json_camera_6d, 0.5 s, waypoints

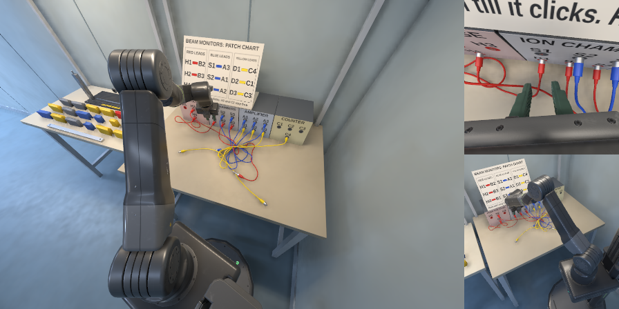R -120 -206 920, 5 31 95, 99 10 -9, 30. Base. Head -57 50. Camera 1531, 0 -64 -77
{"arm": {"position": [-0.120, -0.206, 0.920], "rotation": [0.118, -0.946, 0.302, 0.992, 0.096, -0.088], "gripper": 0.030}, "base": [0.000, 0.000, 0.000], "head": [-1.002, 0.873]}

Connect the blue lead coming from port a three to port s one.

{"arm": {"position": [-0.102, -0.174, 0.870], "rotation": [-0.412, -0.839, 0.355, 0.905, -0.329, 0.270], "gripper": 0.030}, "base": [0.000, 0.000, 0.000], "head": [-1.002, 0.872]}
